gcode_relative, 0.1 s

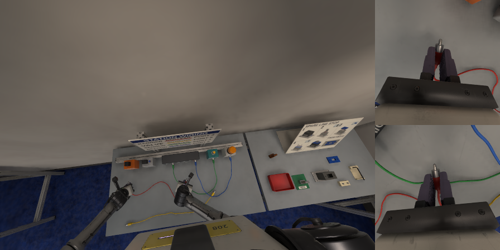R 155 15 90, 29 -14 -95, -44 -90 0, 13. L 192 399 89, 33 8 -94, 22 -97 0, 13. Base. Camera 215 -8 1032, 36 -5 -93, -14 -99 0

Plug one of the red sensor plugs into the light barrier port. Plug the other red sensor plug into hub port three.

T1 G91 G1 X13.1 Y6.8 Z-0.6 A0.2 B-0.1 C5.7 S0.5
T2 G91 G1 X8.2 Y-0.5 Z-1.1 A0.1 B-0.1 C-3.4 S0.0
